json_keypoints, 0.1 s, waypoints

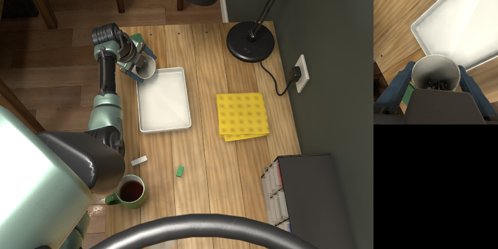R 585 324 91, 38 -8 -92, -92 -15 -37, 71. Camera 193 -147 1027, 32 25 -91, 65 -76 3
{"arm": {"points": [538.9, 333.3, 201.3, 626.6, 330.4, 107.6, 543.0, 316.7, 74.1]}}

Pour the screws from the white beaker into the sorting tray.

{"arm": {"points": [538.0, 333.4, 204.0, 621.9, 330.3, 109.1, 547.7, 317.2, 78.7]}}
